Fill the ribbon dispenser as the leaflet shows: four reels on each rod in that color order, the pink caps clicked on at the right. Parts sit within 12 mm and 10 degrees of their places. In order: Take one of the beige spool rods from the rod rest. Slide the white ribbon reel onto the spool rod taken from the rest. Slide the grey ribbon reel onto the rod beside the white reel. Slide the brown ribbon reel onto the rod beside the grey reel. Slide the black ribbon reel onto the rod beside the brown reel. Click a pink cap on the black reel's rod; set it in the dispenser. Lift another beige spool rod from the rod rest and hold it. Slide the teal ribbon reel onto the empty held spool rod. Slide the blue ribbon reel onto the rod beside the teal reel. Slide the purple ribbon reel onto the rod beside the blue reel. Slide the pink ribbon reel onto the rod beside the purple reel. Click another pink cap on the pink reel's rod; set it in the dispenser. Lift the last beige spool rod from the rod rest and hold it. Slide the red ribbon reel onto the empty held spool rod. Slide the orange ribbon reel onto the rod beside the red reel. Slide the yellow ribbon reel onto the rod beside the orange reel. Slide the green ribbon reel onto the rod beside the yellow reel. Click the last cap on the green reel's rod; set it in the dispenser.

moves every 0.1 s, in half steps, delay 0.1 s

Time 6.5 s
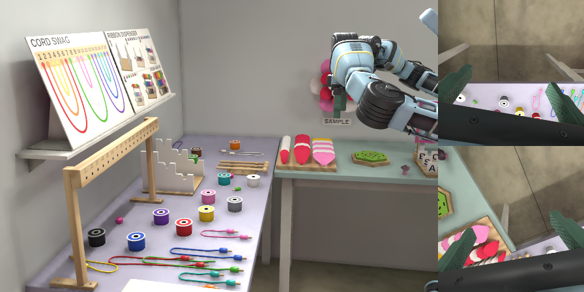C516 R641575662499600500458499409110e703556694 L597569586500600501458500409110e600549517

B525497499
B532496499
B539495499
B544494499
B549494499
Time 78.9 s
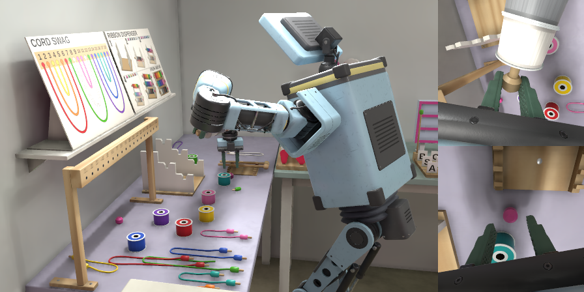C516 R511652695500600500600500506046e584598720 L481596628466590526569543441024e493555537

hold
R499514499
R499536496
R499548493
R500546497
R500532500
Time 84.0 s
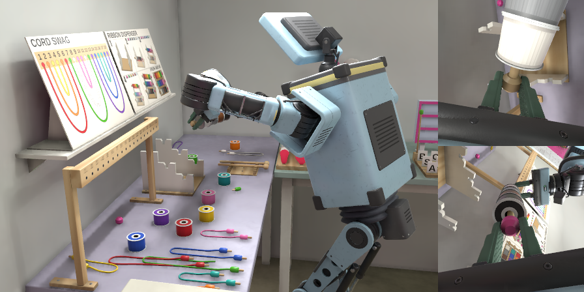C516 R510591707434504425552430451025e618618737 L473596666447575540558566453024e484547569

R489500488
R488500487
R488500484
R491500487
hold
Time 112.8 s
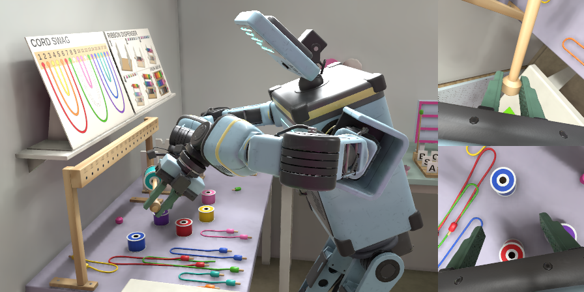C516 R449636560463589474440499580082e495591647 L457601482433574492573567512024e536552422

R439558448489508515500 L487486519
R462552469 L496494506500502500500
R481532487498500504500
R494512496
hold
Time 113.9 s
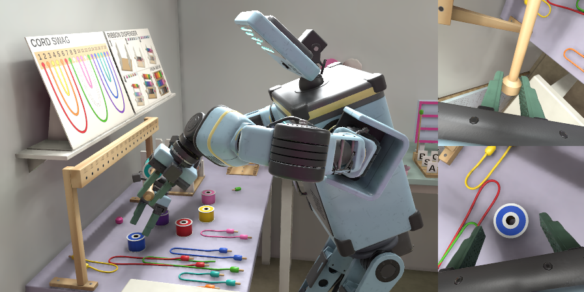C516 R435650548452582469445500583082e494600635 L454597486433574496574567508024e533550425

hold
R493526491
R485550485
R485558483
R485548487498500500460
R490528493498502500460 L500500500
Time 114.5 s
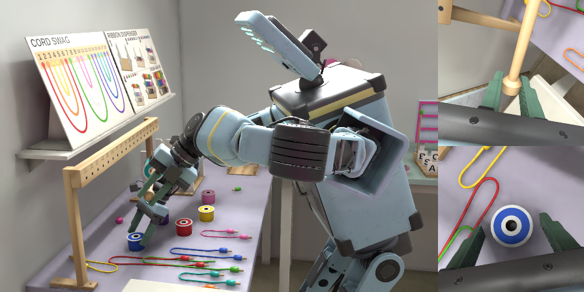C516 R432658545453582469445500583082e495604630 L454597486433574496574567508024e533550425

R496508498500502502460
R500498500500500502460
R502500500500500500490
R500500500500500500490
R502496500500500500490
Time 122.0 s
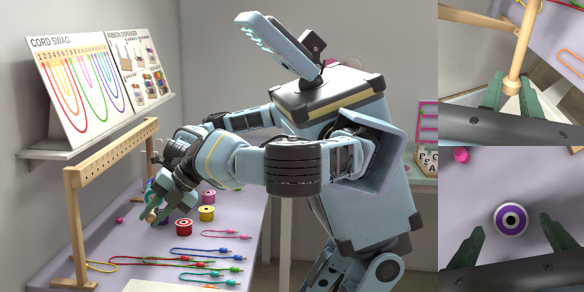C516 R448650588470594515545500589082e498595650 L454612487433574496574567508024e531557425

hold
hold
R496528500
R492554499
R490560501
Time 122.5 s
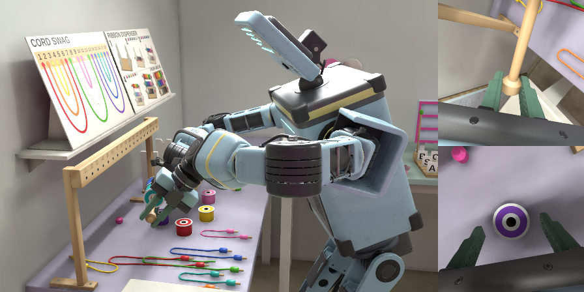C516 R448654588469594515545500589082e498596650 L454612487433574496574567508024e531557425

R490550505500500500460
R494530504500500500460
R498510500500500500460
R500500500500500500460
R500500500500500500490
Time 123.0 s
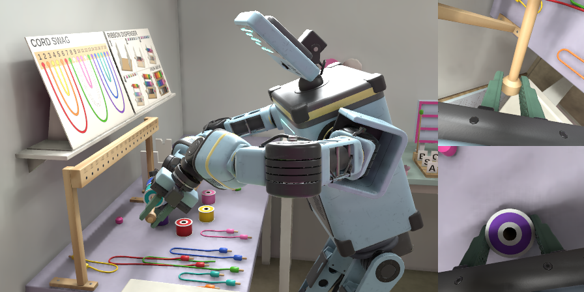C516 R446663589469594515545500589057e499601648 L454612487433574496574567508024e531557425

R500500500500500500490
R502494500500500500490
R506470496
R511442493
R517422487492498499500e495464516
R523416482482498497500
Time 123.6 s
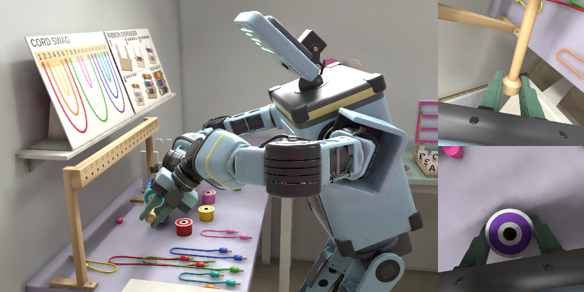C516 R447656588469594515545500589057e498598649 L454612487433574496574567508024e531557425

R526422474462496491500 L500500500
R529436464445494488500
R529442460435492488500
R529442458431492487500
R529440458429492485500
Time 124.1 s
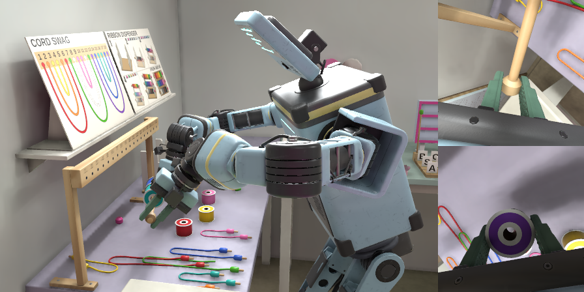C516 R454636580476594477542531585057e503595661 L454612487433574497574567508024e531557425

R529438458429492485500
R529436460431492487500
R529434460431492489500
R527440458437494490500
R525452456447494490500e522538500
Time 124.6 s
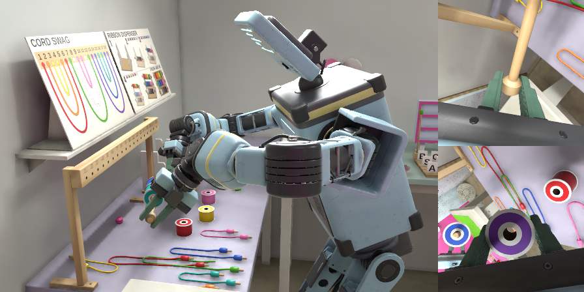C516 R462619569491563423543573554057e514602671 L454612487433574497574567508024e531557425

R521474451464496494500e507530486
R517494451482498497500
R510502469
R503502490
hold
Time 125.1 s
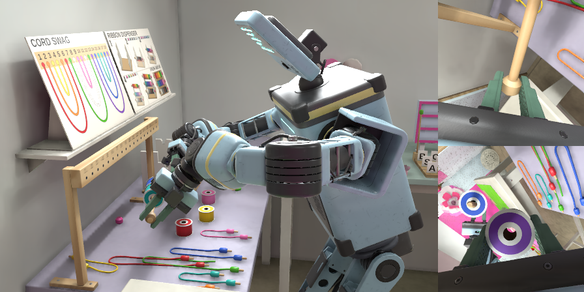C516 R468613558496539408545583533057e516609668 L454612487433574496574567508024e531557425

hold
R484496499494506500500
R466490496490512499500
R453484491486516499500
R447480486484518501500
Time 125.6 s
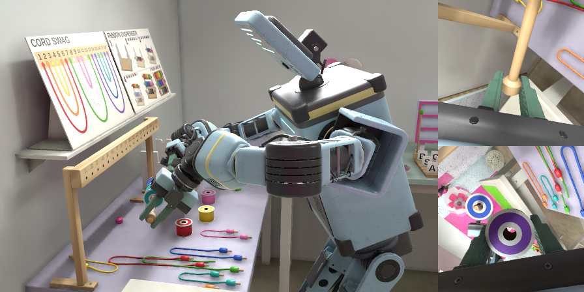C516 R464612557492536407547584528057e516610667 L454612487433574496574567508024e531557425

R449484480484518501500
R456486473486516501500
R468490466490512499500
R480494465494508500500
R490498467
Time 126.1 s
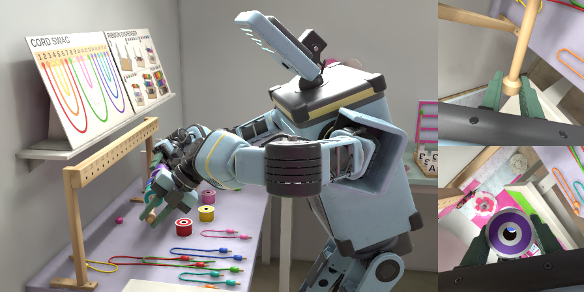C516 R452607551479523405550586510057e513613660 L454612487433574496574567508024e531557425

R498500472
R502500474
R504502470
R503502458
R502502444
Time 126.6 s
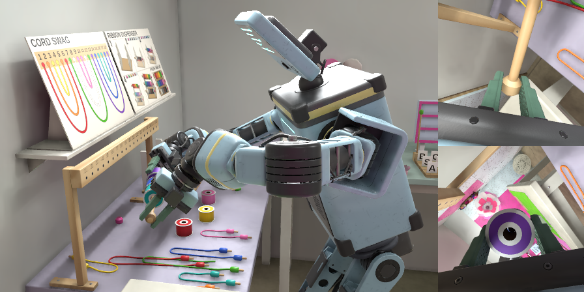C516 R451607542477522405550586508057e509614655 L454612487433574496574567508024e531557425

R502502440
R504502444500502500500
R503502456
R502502468
R501502482
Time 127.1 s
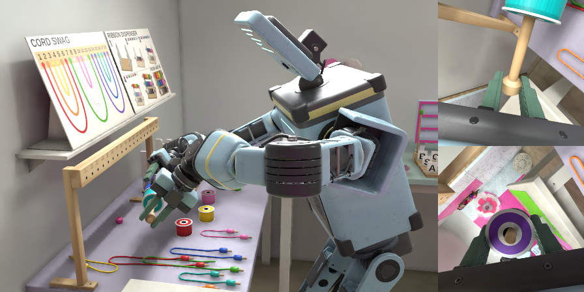C516 R452608528477522405550586508057e504614644 L454612487433574496574567508024e531557425

hold
hold
hold
R500500502500500500517
hold
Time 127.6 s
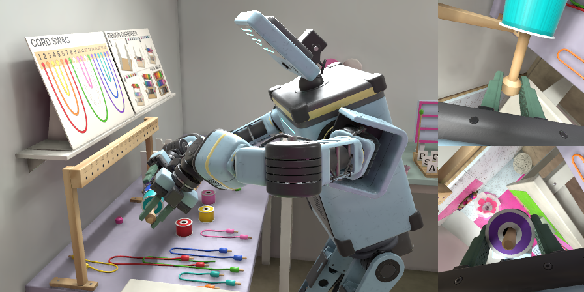C516 R452608526477522405550586508058e504615642 L454612487433574496574567508024e531557425

hold
hold
R501498516
R499498546
R497498576500500500508
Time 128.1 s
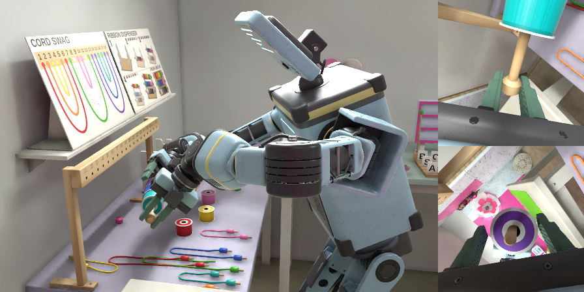C516 R452608530477522405550586508074e505614646 L454612487433574496574567508024e531557425

R497498596502500498500
R507508603513504493500
R525528606527510486500
R539540605540514479500e534442589 L493502508500502500500
R545546607544516475500e535438579 L481510521500510500500
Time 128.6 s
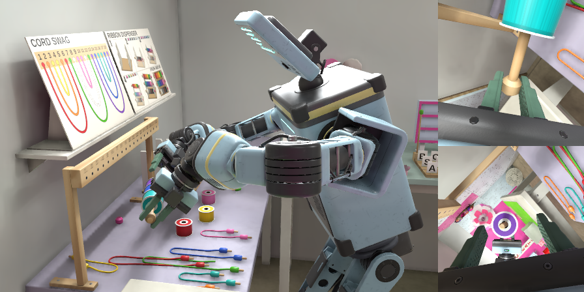C516 R455612555474537411557581517074e513610663 L453612487433574497574567508024e531557425

R545548611546516475500e537444569 L470516532502516500500
R546550611546516475500e536450557 L463522540502518500500
R547548611546516475500 L457522545502522500500e464504532
R549544612546516473500 L452524551502524500500e461502535
R549544612546516473500 L450526553502526500500
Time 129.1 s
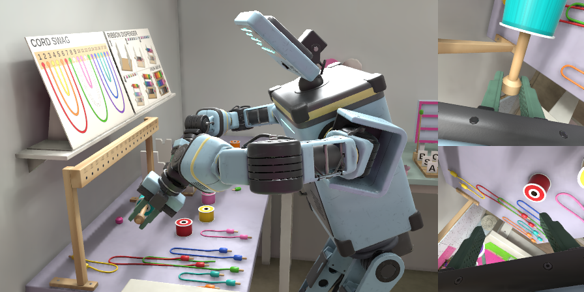C516 R467624585475575439577554535082e523595682 L444617497434575508574567496024e524558430

R548544614548516475500 L452528553502526500500
R550542616548516475500 L457524549502524500500
R550540614546516473500 L461520543502520500500
R551542610544516475500 L467518536502518500500
R547542603544516477500 L472516530502514500500
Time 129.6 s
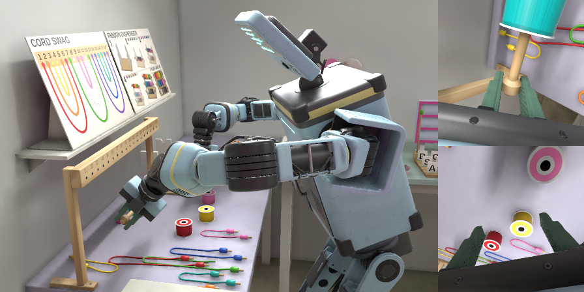C516 R481636616490597478591518537082e532587689 L431624510437575522572567480024e514561440

R536546583535512482500 L481510521502510500500
R521552548521506489500 L491504509
R511544521508504495500
R502522504502502498500
hold
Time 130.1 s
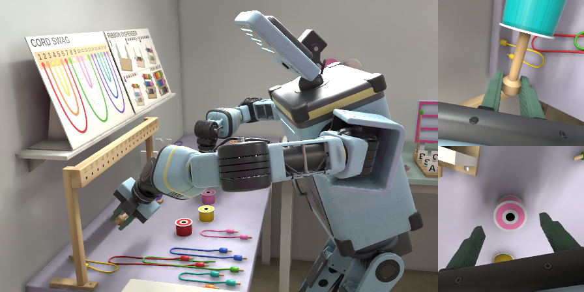C516 R488648631500600499595500531082e536588691 L428626514439574527570567476024e511563444

R500500500
hold
R500514498
R498540494
R501558492e491516491
R500560496
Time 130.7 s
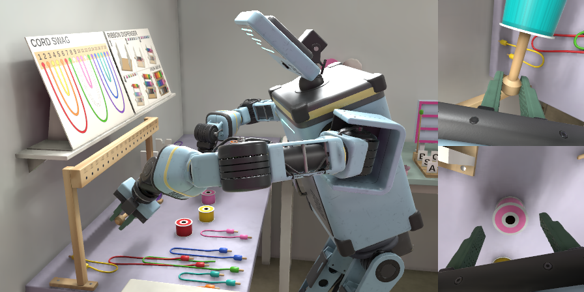C516 R487652630500600500595500531082e536590691 L428626514439574527570567476024e511563444

R500542500500500500460
R502520500500498500460
R500504500500498500460
R500500500500500500460
R500500500500500500490
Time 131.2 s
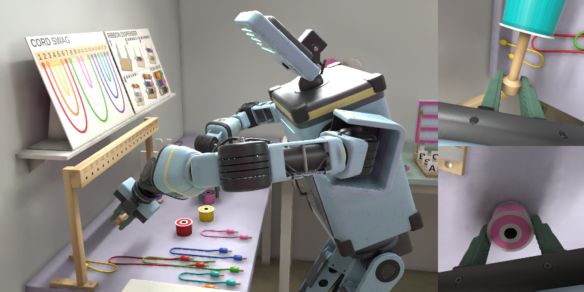C516 R488661630501600500595500532057e535592690 L428626514438574527570567476024e511563444

R500500500500500500490
R500482500500500500490
R500452500
R497428492496500504500
R492418477485500507500
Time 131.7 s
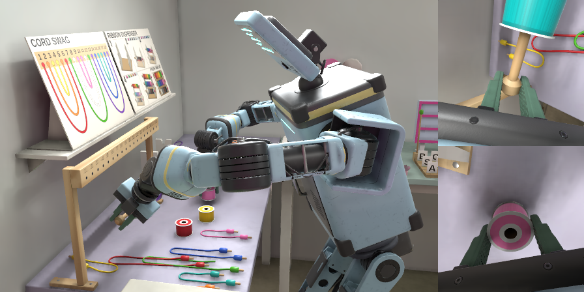C516 R487652629499600499595501532056e535589691 L428626514439574527570567476024e511563444

R485426453469500510500
R477444428451498515500
R472458410436496522500
R471462402430498523500
R470458404430498523500
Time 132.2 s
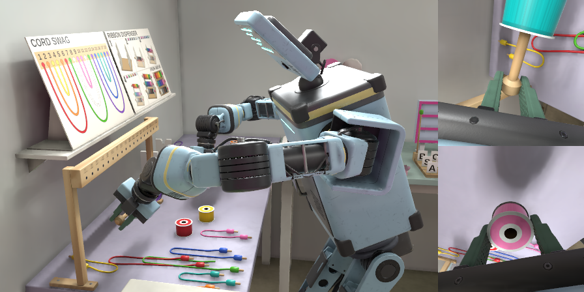C516 R482638612487591460592526528056e539586693 L428626514439574527570567476024e511563444

R470456404430498525500
R470456406430498525500e502520496
R472454408430496523500
R472456412434498522500
R474464416442500520500
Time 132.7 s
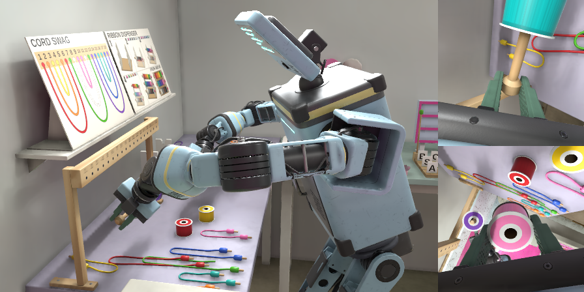C516 R474625587474544414583556504056e540592692 L428626514439574527570567476024e511563444

R475478424459500515500
R480494437477500508500
R487500457
R495502480
hold
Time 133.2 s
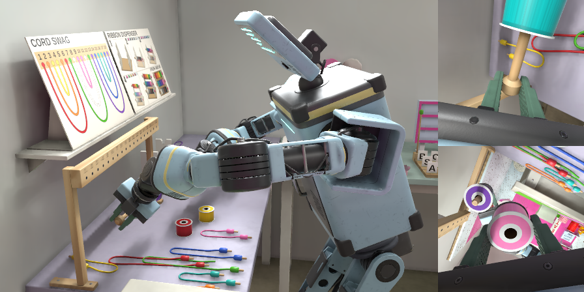C516 R469621570471518406577563488056e534608683 L428626514439574527570567476024e511563444

hold
hold
R486500505496502502500
R471498510492504503500
R461498513490504503500
R455496511490504503500
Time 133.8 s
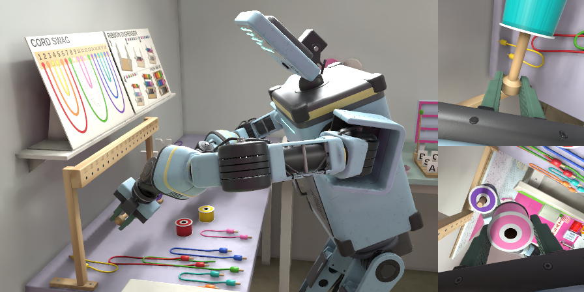C516 R466621571469515406576563486056e534611681 L428626514439574527570567476024e511563444

R453496507490504503500
R458498503490504503500
R466500498494504504500
R477498490496502504500
R483498483
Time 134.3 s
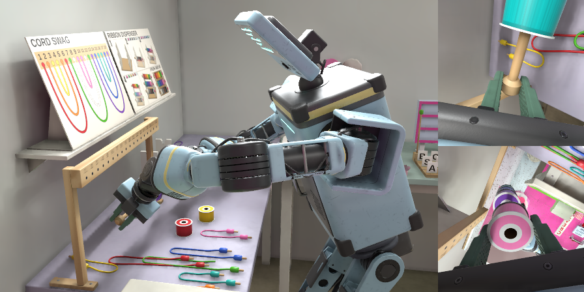C516 R455621573466506406574564478056e533619675 L428626514439574527571567476024e511563444

R490500477
R490502475
R490502473
R486500463
R483504455
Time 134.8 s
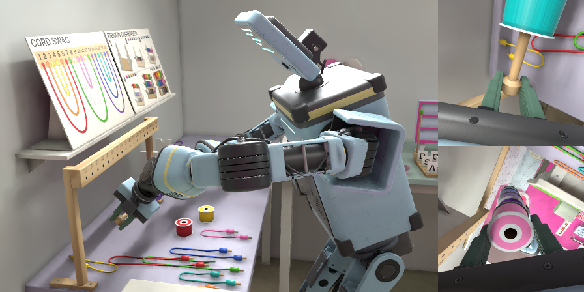C516 R451621567466505406573564477056e528620670 L428626514439574526570567476024e511563444

R481502453
R483502457
R486502463
R490502473
R495500486
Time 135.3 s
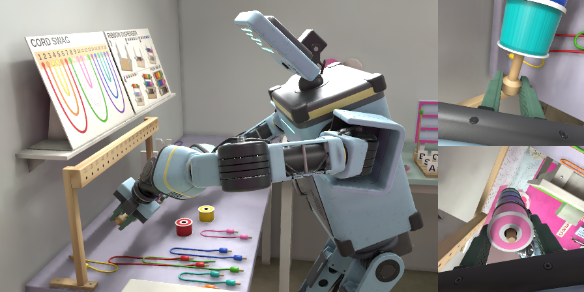C516 R447621555466505406573564477056e520621662 L428626514439574527570567476024e511563444

hold
hold
L500498500500500500500
R500500500500500500518
hold
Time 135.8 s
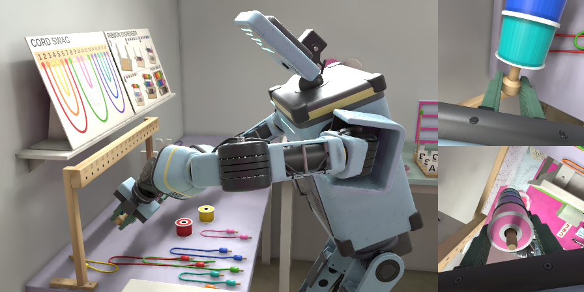C516 R446621553466505406573564477057e519621660 L428626514438574526570567476024e511563444

hold
hold
R504500506
R514498533
R522498562502500500471
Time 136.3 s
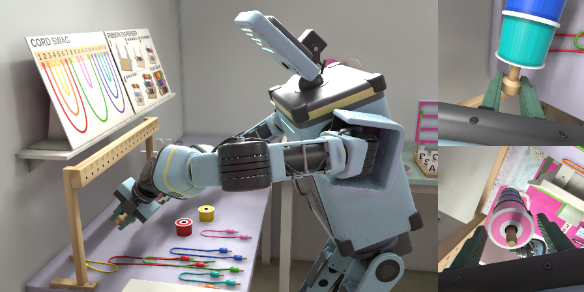C516 R447621554466505406573564477074e519621661 L428626514438574526570567476024e511563444

R519502567510500503500
R510510557520500505500 L504500500
R490520533539500509500e480434535 L513500487502494500500
R473532518557500514500 L524500474502488500500
R463536518567500517500 L533498464502484500500e524494470
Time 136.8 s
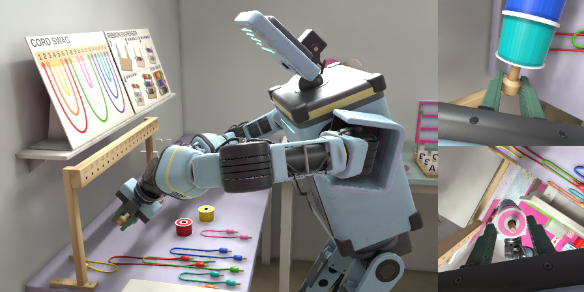C516 R448625568465524410569572492045e523612673 L430626512438574524571567478024e512563443

R458540523573500517500 L539498459502482498500
R456538525577500517500 L545498453502478498500
R454538525577500519500 L550500449502476500500
R454534525577502519500 L550500447502476500500
R456532525575502519500 L548500449502476498500
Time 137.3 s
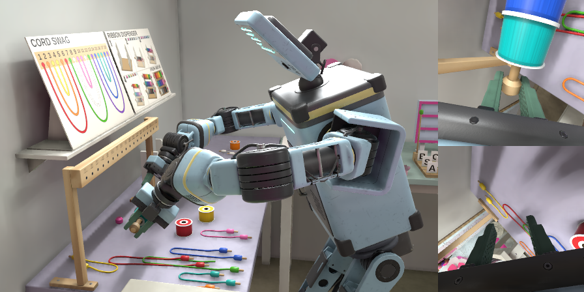C516 R437635574457570443556570544045e508593668 L442626500434574513574567493024e520563433

R456528525575500519500e450468434 L543498455502478498500
R456528527575500517500e451470426 L539498461502482500500
R458524527575500517500e455478419 L532500466502486500500
R460526525577498517500e460488413 L526502472502488500500
R458522523573498519500e466492411 L515498485502492500500
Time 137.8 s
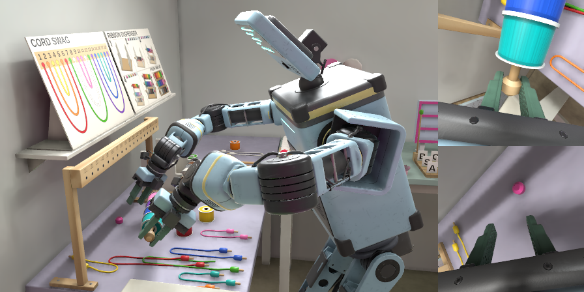C516 R423643582441580505546529584045e494585646 L453626488433574501574567508024e530565424

R460528521567500517500
R465534520547500511500 L500498500500500500500
R469544516526500504500
R481536511512500501500
hold
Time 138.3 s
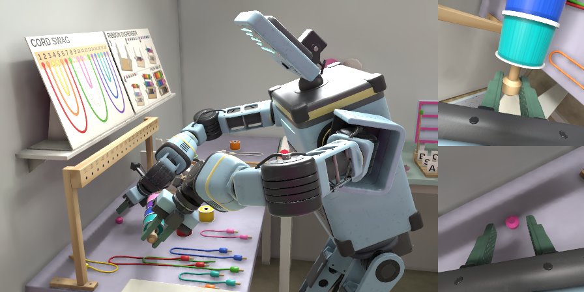C516 R414651587434567533545500589045e490588631 L453626487433574500574567509024e530565424

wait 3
R500502500
R500502500
R500502500
hold
hold
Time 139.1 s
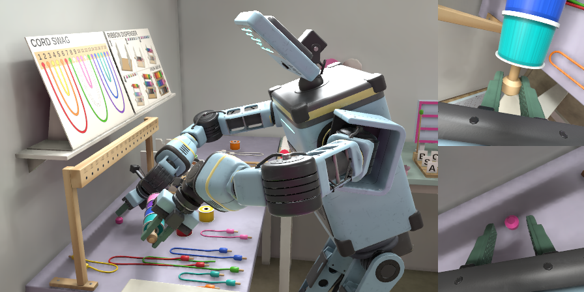C516 R414652587434567533545500589045e490589630 L453626487433574500574567509024e530565424

R488524503
R478544506
R475548508
R479536509
R487524507
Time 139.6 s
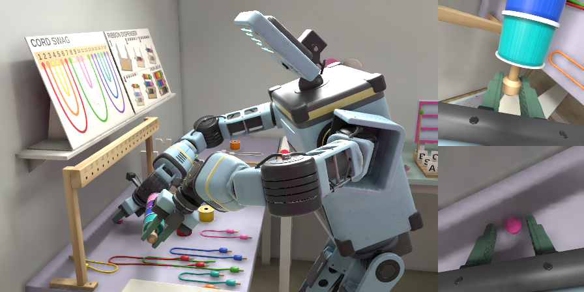C516 R409660588434567534545500589045e491593626 L453626487433574500574567509024e530565424

R494512504500498500460
R498504500500498500460
R500502500500500500460
hold
R502494498
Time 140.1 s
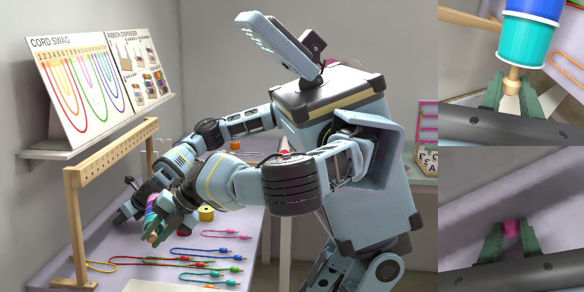C516 R408663589434567533545500590025e491595625 L453626487433574500574567509024e530565424

R517470491
R533442484498500500500
R554430480486502495500e497454546
R570434479473506488500e502456560
R580452479453508479500e513474579
